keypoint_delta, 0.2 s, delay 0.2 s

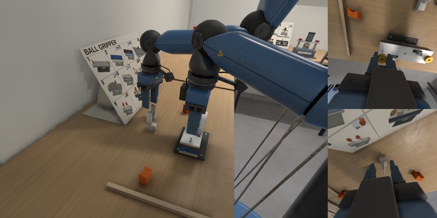R -32 353 618, 0 100 0, 54 0 84, 42. L 99 293 396, 0 100 0, 32 0 95, 25. Base. Camera 426, 3 52 85, 100 -6 0

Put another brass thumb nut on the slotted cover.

L500517501497501495501501506
